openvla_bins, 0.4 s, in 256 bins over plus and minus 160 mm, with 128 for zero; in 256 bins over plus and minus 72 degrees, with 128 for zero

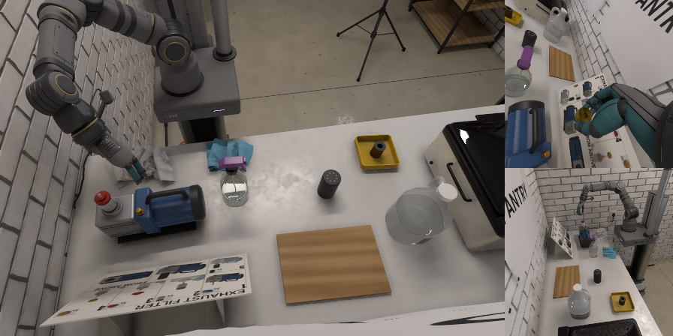R -264 10 673, 2 52 86, 78 52 -33, 21, tips 13 22 104, 18 56 105, 3 54 105. Base. Camera 923, -2 -51 -86

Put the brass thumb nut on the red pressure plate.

51 142 152 127 107 93 19 127 128 128 128 127 127 128 128 128 128 128 128
